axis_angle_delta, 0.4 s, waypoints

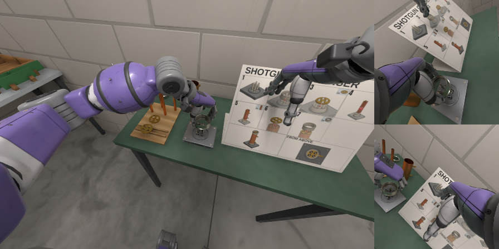R 487 -131 232, 0 0 -100, 97 26 0, 96, tips 15 -12 123, 21 106 124, 4 106 125, -13 107 122. L 494 62 101, 0 0 -100, -71 70 0, 54, tips 15 -13 124, 24 -82 125, 6 -82 125, -11 -44 55. Head 17 50. Camera 172 23 451, 62 19 -76, 29 -96 0

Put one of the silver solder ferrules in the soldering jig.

right position: 0.0 0.0 0.0; thumb: 0.0 0.0 0.0
left position: 0.0 0.2 -1.2; rotation: 0.18 0.98 0.04 0.1; gripper: 3.9; thumb: 0.1 -1.2 -0.1; index: 0.0 0.6 0.0; middle: 0.0 0.5 -0.1; ring: 0.0 0.0 0.0
